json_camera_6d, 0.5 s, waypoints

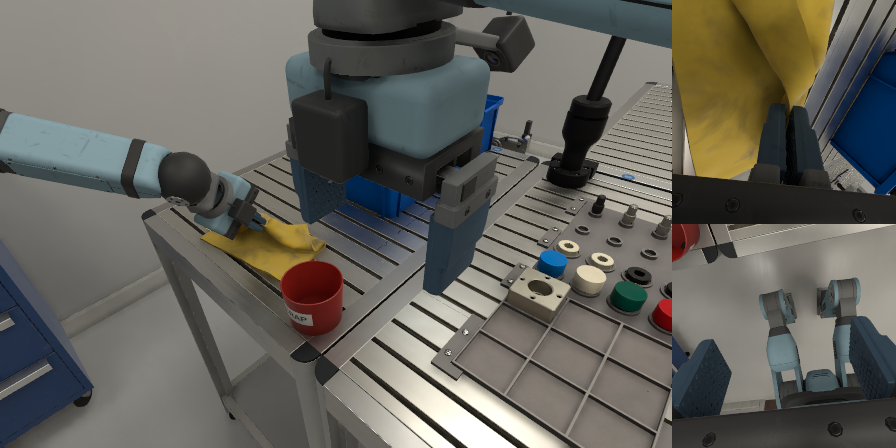R 28 1 251, 6 81 59, 71 38 -59, 94. L -150 -5 702, 40 34 85, 44 -89 16, 4. Camera 456, -6 -81 -59
{"right": {"position": [0.028, 0.001, 0.251], "rotation": [0.705, -0.451, 0.547, 0.707, 0.383, -0.595], "gripper": 0.094}, "left": {"position": [-0.150, -0.005, 0.702], "rotation": [-0.808, -0.309, 0.502, 0.436, -0.886, 0.156], "gripper": 0.004}}

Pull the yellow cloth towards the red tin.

{"right": {"position": [0.028, 0.001, 0.251], "rotation": [0.705, -0.451, 0.547, 0.706, 0.383, -0.595], "gripper": 0.094}, "left": {"position": [-0.159, 0.015, 0.701], "rotation": [-0.808, -0.308, 0.503, 0.409, -0.907, 0.103], "gripper": 0.000}}
